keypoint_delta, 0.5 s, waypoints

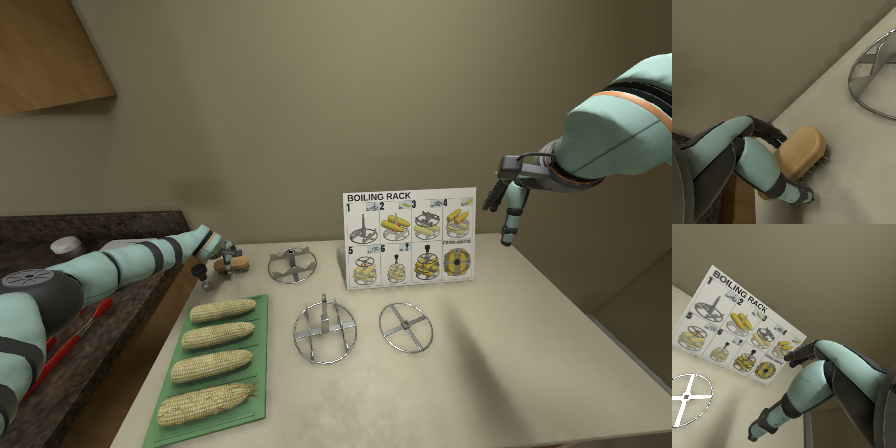R 270 217 303, -1 100 0, 26 0 96, 81, tips 13 -10 103, 18 89 104, 3 89 105. L -344 553 524, 0 100 0, 21 0 -98, 66, tips 13 0 104, 18 -78 105, 3 -78 105. Base. Camera 1448, 0 60 80, 100 -1 0

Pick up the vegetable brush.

R499500499502500501502499501 L500500500497499511502499489t500495500i500507500m500505500 B500500500
